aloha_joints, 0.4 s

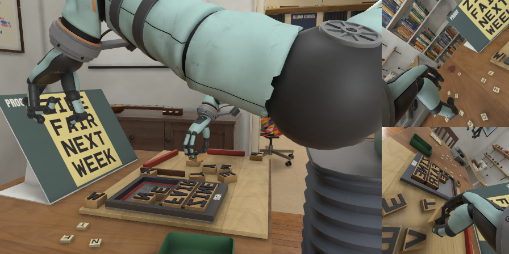R joints 78 59 -88 105 86 -35 15, 486 -109 83, 0 0 -100, 49 87 0, 39, tips 13 13 105, 18 64 106, 4 65 105. L joints 44 63 -12 97 86 -98 55, 571 373 242, 0 0 -100, -100 0 0, 27, tips 13 -12 90, 13 -67 92, 5 -37 62. Torso joints 237. Base. Camera 261 720 313, 28 -94 -17, -96 -29 0
[0.771, 1.095, -0.218, 1.694, 1.493, -1.711, 0.952, 0.34, 0.013, -0.012, 0.090, 0.013, -0.067, 0.092, 0.005, -0.037, 0.062, 1.356, 1.033, -1.542, 1.830, 1.493, -0.618, 0.262, 0.49, 0.013, 0.013, 0.105, 0.018, 0.064, 0.106, 0.004, 0.065, 0.105, 0.237, 0.000, 0.000, 0.000]

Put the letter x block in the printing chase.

[0.771, 1.095, -0.217, 1.694, 1.494, -1.711, 0.951, 0.35, 0.013, -0.012, 0.090, 0.013, -0.067, 0.091, 0.005, -0.037, 0.062, 1.352, 0.872, -1.490, 1.816, 1.122, -0.836, 0.975, 0.30, 0.014, 0.026, 0.102, 0.018, 0.056, 0.104, 0.004, 0.060, 0.104, 0.237, 0.000, 0.000, 0.000]
